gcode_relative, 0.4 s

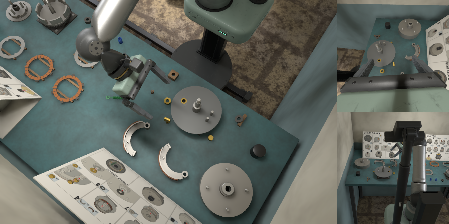R 606 132 205, -13 68 -72, 98 19 0, 110. Camera 811 318 863, -27 -19 -94, -58 81 0

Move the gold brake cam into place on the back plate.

G91 G1 X-0.7 Y-0.1 Z-8.7 A0.0 B0.0 C0.0 S70.0
